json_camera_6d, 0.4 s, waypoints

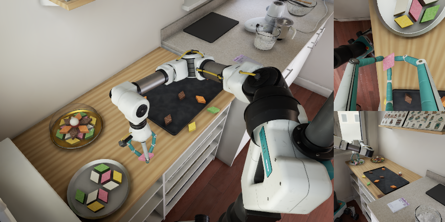R -87 184 958, 6 69 72, -30 -68 67, 35, tips 0 -26 200, 20 11 199, -20 12 199. Base. Camera 915, 0 -67 -74
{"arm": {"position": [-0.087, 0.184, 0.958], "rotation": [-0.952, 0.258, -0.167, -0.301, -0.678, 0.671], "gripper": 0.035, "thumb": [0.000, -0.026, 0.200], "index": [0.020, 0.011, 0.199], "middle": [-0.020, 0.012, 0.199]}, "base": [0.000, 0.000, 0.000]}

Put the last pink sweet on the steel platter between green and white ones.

{"arm": {"position": [-0.253, 0.237, 0.910], "rotation": [-0.987, 0.155, 0.046, -0.072, -0.677, 0.732], "gripper": 0.020, "thumb": [0.000, -0.018, 0.198], "index": [0.014, 0.006, 0.197], "middle": [-0.013, 0.006, 0.197]}, "base": [0.000, 0.000, 0.000]}
